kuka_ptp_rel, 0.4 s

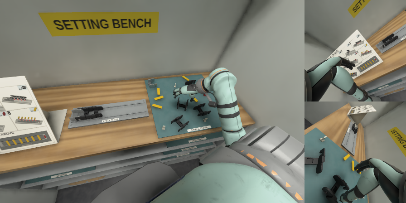R joints 0 32 31 132 101 -121 1, 351 -377 100, 18 -18 -97, 71 70 1, 71, tips 13 -2 104, 18 80 105, 4 81 106. L joints -19 90 49 142 114 -97 78, 322 339 265, -1 0 -100, -100 -1 1, 81, tips 13 10 103, 18 -89 104, 3 -90 105. Torso joints 279. Base. Head -29 47. Camera 105 -39 541, 53 -33 -78, -48 -87 4

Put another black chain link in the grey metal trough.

R: PTP_REL {A1 -0.54, A2 -1.08, A3 2.07, A4 -2.37, A5 0.00, A6 0.42, A7 -4.56}
R: GRIP(71.1)
L: PTP_REL {A1 -0.01, A2 0.05, A3 -0.05, A4 0.05, A5 -0.07, A6 0.05, A7 0.07}
